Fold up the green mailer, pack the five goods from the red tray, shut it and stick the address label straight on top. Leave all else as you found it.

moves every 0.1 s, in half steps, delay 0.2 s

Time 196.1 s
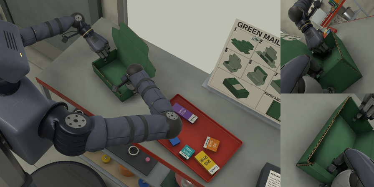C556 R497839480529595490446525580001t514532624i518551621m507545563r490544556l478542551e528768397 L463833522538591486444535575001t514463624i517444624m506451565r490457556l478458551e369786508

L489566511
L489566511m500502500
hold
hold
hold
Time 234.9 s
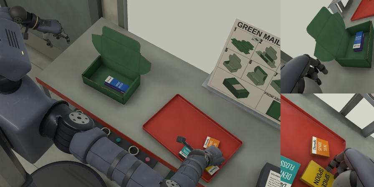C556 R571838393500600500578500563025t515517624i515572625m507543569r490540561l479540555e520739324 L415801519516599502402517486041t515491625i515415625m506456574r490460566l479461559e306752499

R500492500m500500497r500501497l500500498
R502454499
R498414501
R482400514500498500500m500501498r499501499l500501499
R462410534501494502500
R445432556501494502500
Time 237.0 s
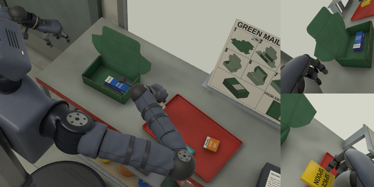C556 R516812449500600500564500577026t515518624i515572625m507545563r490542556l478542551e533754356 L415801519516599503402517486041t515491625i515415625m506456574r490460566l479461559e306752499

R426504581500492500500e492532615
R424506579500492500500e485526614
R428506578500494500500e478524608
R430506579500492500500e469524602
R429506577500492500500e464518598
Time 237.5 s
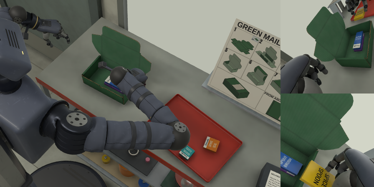C556 R496813470500600500559500581026t515518624i515572625m507545563r490542556l478542551e532764386 L415801519516599503402517486041t515491625i515415625m506456574r490460566l479461559e306752499

R433506570502494499500e462514588
R457504543503496501500
R484502515
hold
hold
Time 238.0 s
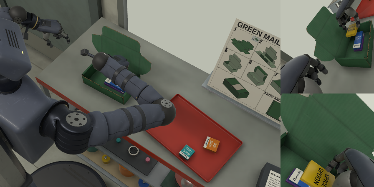C556 R478815488500600500554500584026t515518624i515572625m507545563r490542556l478542551e523769409 L415801519516599502402517485041t515491625i515415625m506456574r490460566l479461559e306752499

hold
hold
R501524504
R504548505
R504562505
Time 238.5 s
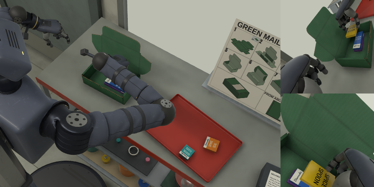C556 R478815488499600500554500584026t515518624i515572625m507545563r490542556l478542551e523769409 L415801519516599502402517486041t515491625i515415625m506456574r490460566l479461559e306752499

R502560506
R499544503
R499528496
R499514496e500500500
R500506500t501511499i501488498r500501500
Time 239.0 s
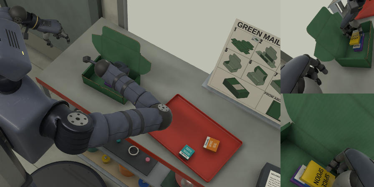C556 R479829489499600500554501584026t515518624i515572625m507545563r490542556l478542551e520775408 L415801519516599502402517486041t515491625i515415625m506456574r490460566l479461559e306752499

R501502502t500504500i500496500r500501500
Rt500499500i500501500r500499500
Rt500498500i500502500r500499500
Rt500497500i500503500
Rt500496500i500504500
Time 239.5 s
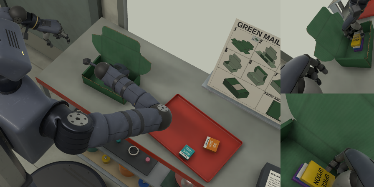C556 R479831489499600500554500584027t515516625i515573626m507545563r490543556l478542551e520776408 L415801519516599502402517486041t515491625i515415625m506456574r490460566l479461559e306752499

Rt500492500i500510500m500499505r500500503l500498503
Rt500495500m500500506r500499503l501497505
Rm500501507r500499507l500499503
Rm500500506l501498503
Rm500499505l501498503
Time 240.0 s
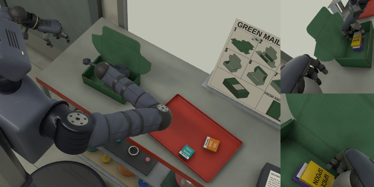C556 R479831489499600500554500584039t515509625i515583626m507544567r490541558l478540553e520776408 L415801519516599502402517486041t515491625i515415625m506456574r490460566l479461559e306752499

Rr500500502
Rr500500502l500500502
Rr500500502
hold
R500498500l500501501
R500488500
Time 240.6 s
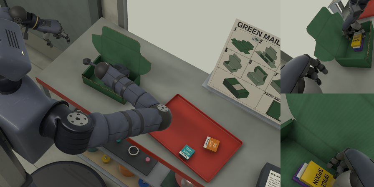C556 R479831489499600500554500584040t515509625i515584626m507543574r490541565l479538558e520776408 L415801519516599502402517486041t515491625i515415625m506456574r490460566l479461559e306752499

R500474500
R502446499
R507426495t500499500i500501500
R530430477499498498500
R556450456499496498500i500502500e539460442
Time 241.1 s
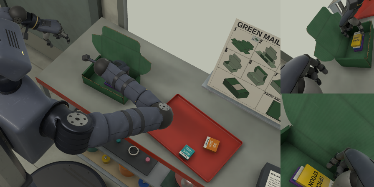C556 R479822489499600500554500584040t515509625i515585626m507543574r490541566l479539559e521773408 L415801519516599502402517486041t515491625i515415625m506456574r490460566l479461559e306752499

R575472438498496501500t500499500e545462411
R582486431499496503500t500499500e540468394
R584494430e531472389
R585496432500498500500t500498500i500501500e521470391
R584500435500496500500e513468392
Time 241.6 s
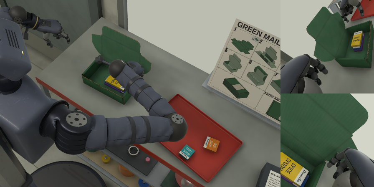C556 R496813476500600500551500586042t515507625i515586626m507543574r490541566l479539559e531764391 L415801519516599502402517486041t515491625i515415625m506456574r490460566l479461559e306752499

R584504435500496500500t500498500i500502500e504470395
R584504435500496500500e496470403
R585500437t500498500i500502500e492466409
R586498436500496500500e487464417
R590500434t500498500i500502500
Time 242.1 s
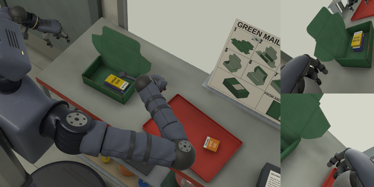C556 R519813458500600500548500588045t515505625i515588626m507543574r490541566l479539559e534756363 L415801519517599502402517486041t515491625i515415625m506456574r490460566l479461559e306752499

R591498430500496500500
R591496425t500498500
R590500428500496500500t500499500
R587504431500496500500t500498500i500501500
R583504433500496500500t500499500
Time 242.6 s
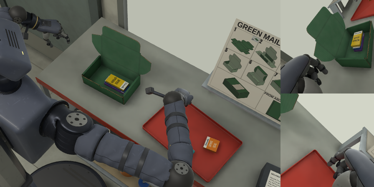C556 R544813440500600500546500589049t515503625i515590626m507543574r490541566l479539559e530747342 L415801519517599502402517486041t515491625i515415625m506456574r490460566l479461559e306752499

R581506434t500498500i500502500
R583512437500496500500
R586522440i500502500
R584530441499496498500
R576534446499496498500
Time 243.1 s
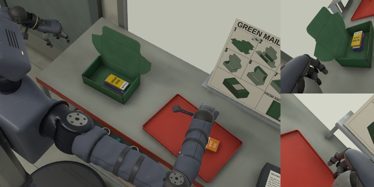C556 R567815423499600500542500591052t515501625i515592626m507543574r490541566l479539559e525743333 L415801519517599502402517486041t515491625i515415625m506456574r490460566l479461559e306752499

R545522467
R515506490
hold
hold
hold
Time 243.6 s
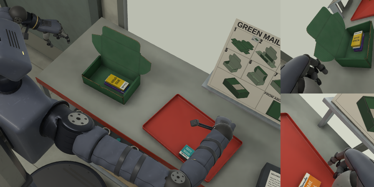C556 R580820414500600500541500591052t515501625i515593626m507543574r490541566l479539559e526744334 L415801519516599502402517486041t515491625i515415625m506456574r490460566l479461559e306752499

hold
R499502498
hold
hold
hold
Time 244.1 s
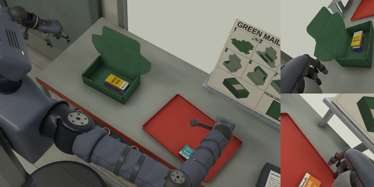C556 R580821414500600500541500591052t515501625i515593626m507543574r490541566l479539559e526744334 L415801519516599502402517486041t515491625i515415625m506456574r490460566l479461559e306752499

R498528494t500501500
R496556489500502500500t500506500i501495500m500500499r500500499l500500499
R494568491t500501500i501500500m500500501r500499500l500500501
R495566498t500506500i500494500m500500499r500500499l500500499
R496552501t500497500i500502500m500500501r500500501l500500501
R497534499
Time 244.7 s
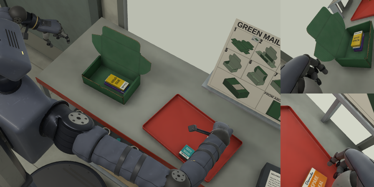C556 R579830413500600500542500591048t515504625i515591626m507543573r490540565l478539559e527746335 L415801519517599502402517486041t515491625i515415625m506456574r490460566l479461559e306752499

R499516498
R499506498
hold
Rt500502500i500498500
Rt500510500i500490500
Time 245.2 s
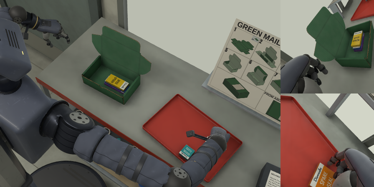C556 R578838413500600500541500591051t515502625i515592626m507543574r490540566l478539560e527749337 L415801519516599502402517486041t515491625i515415625m506456574r490460566l479461559e306752499

hold
Rt500510500i500491500
Rt500509500i500490500
Rt500509500i500495500
Rt500501499i500497499r500500499l501500499
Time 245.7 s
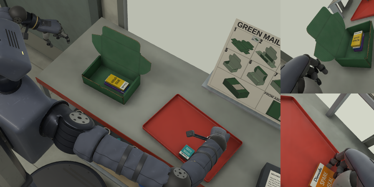C556 R578838413500600500541500591035t515512625i515581626m507543574r490540566l478539560e527749337 L415801519516599502402517486041t515491625i515415625m506456574r490460566l479461559e306752499

Rt501506499i501492499m500500497r500500497l501500497
Rt501511498i501486498
Ri501488499m500500497r500500497l501500497
Rt500516498i501485498m500500497r500500497l501500498
Rm500500497l500500498
Ri501484498m500500497r500500497l500500498
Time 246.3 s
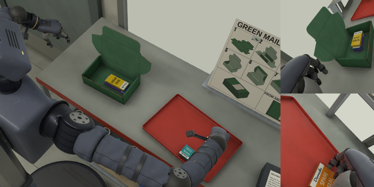C556 R578838413500600500541500591032t515514624i515579625m507543571r490540563l479539557e527749337 L415801519516599502402517486041t515491625i515415625m506456574r490460566l479461559e306752499

Rm500500497r500500497l500500498
hold
Rm500500497r500501497l500501498
hold
R500492500
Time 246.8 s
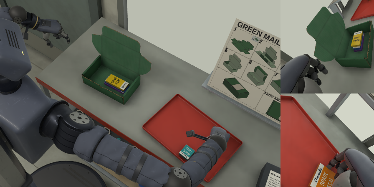C556 R578838413500600500541500591032t515514624i515578626m507543566r491540559l479539553e527749337 L415801519516599502402517486041t515491625i515415625m506456574r490460566l479461559e306752499

R500452500m500501498r499501499l500501499
R497410503
R479402517500502500500
R458416534m500501499r500502499l500501499
R439438548500502500500
